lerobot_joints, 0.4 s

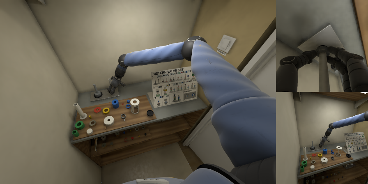R joints 91 21 -109 87 -46 0 11, 890 77 862, 20 38 -90, -83 56 5, 26, tips 0 -26 176, 15 25 178, -15 20 176. Torso joints 723. Camera 139 -20 1542, 70 -14 -70, -19 -98 0
{"j1.pos": 91.1, "j2.pos": 21.2, "j3.pos": -109.3, "j4.pos": 86.6, "j5.pos": -45.8, "j6.pos": 0.0, "j7.pos": 10.8, "grip.pos": 17, "thumb_x.pos": 0.0, "thumb_y.pos": -25.6, "thumb_z.pos": 176.3, "index_x.pos": 15.2, "index_y.pos": 25.5, "index_z.pos": 177.8, "middle_x.pos": -15.2, "middle_y.pos": 20.5, "middle_z.pos": 175.9, "t1.pos": 723.0}

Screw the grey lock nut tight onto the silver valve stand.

{"j1.pos": 90.2, "j2.pos": 20.6, "j3.pos": -107.6, "j4.pos": 88.8, "j5.pos": -49.1, "j6.pos": -8.5, "j7.pos": 24.3, "grip.pos": 7, "thumb_x.pos": 0.0, "thumb_y.pos": 4.1, "thumb_z.pos": 162.9, "index_x.pos": 15.2, "index_y.pos": 2.6, "index_z.pos": 169.7, "middle_x.pos": -15.2, "middle_y.pos": 3.3, "middle_z.pos": 170.7, "t1.pos": 722.9}
